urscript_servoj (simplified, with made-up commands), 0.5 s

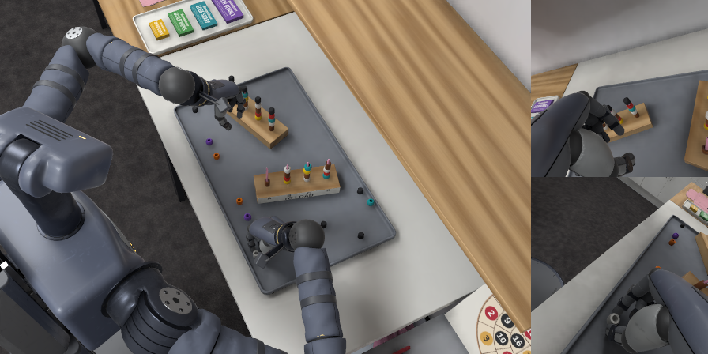R joints 42 55 -55 119 92 -69 -31, 366 -137 22, -19 2 -98, 9 100 0, 3, tips 15 34 125, 16 61 126, 6 43 74, -9 40 66, -22 39 60. L joints 84 39 -72 123 55 -96 91, 504 90 198, 4 -18 -98, -98 -18 -1, 14, tips 15 -26 124, 15 -68 126, 7 -43 74, -10 -40 66, -22 -39 59. Torso joints 629. Camera -8 -575 1301, 35 38 -85, 73 -68 -1
right: servoj([0.7349, 0.9630, -0.9668, 2.0773, 1.6128, -1.2015, -0.5366])
right: rq_move(246)
right: set_thumb([0.015, 0.034, 0.125])
right: set_index([0.016, 0.061, 0.126])
right: set_middle([0.006, 0.043, 0.074])
right: set_ring([-0.009, 0.040, 0.066])
right: set_little([-0.022, 0.039, 0.060])
left: servoj([1.4637, 0.6741, -1.2556, 2.1432, 0.9624, -1.6717, 1.5849])
left: rq_move(218)
left: set_thumb([0.015, -0.026, 0.124])
left: set_index([0.015, -0.068, 0.126])
left: set_middle([0.007, -0.043, 0.074])
left: set_ring([-0.010, -0.040, 0.066])
left: set_little([-0.022, -0.039, 0.059])
set_torso([0.629])

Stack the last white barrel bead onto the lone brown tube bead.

right: servoj([0.8499, 0.9059, -0.9643, 2.0529, 1.6569, -1.2697, -0.4665])
right: rq_move(255)
right: set_thumb([0.016, 0.041, 0.124])
right: set_index([0.017, 0.056, 0.125])
right: set_middle([0.007, 0.043, 0.069])
right: set_ring([-0.010, 0.040, 0.061])
right: set_little([-0.021, 0.040, 0.055])
left: servoj([1.4615, 0.6758, -1.2565, 2.1420, 0.9609, -1.6686, 1.5833])
left: rq_move(219)
left: set_index([0.015, -0.067, 0.126])
left: set_middle([0.006, -0.043, 0.073])
left: set_ring([-0.010, -0.040, 0.065])
left: set_little([-0.021, -0.039, 0.059])
